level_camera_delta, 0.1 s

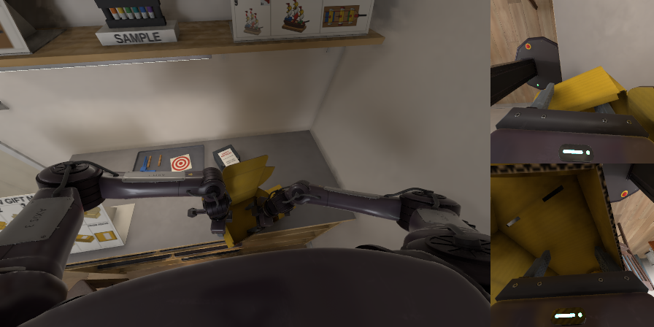R 16 723 215, -57 82 -5, 9 0 -100, 87. L -93 680 182, -3 100 -3, 2 3 100, 70. Base. Head -9 54. Camera 1587, 0 82 58, 100 0 0

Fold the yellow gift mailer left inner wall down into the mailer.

R500504489500501500503 L503497512503487497514 B500500500
